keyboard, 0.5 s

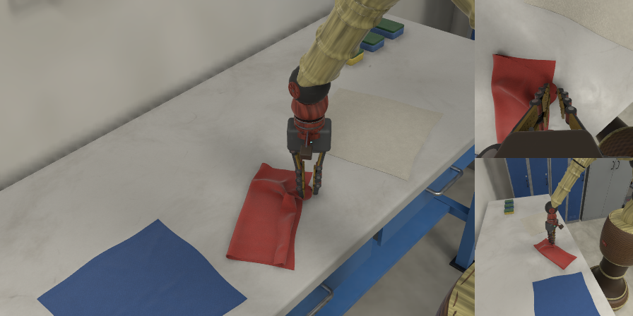R 96 845 911, 0 100 0, 99 0 -13, 17. Camera 868, -5 63 77, 100 8 0

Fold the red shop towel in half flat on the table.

> a6 f1 w1 x11
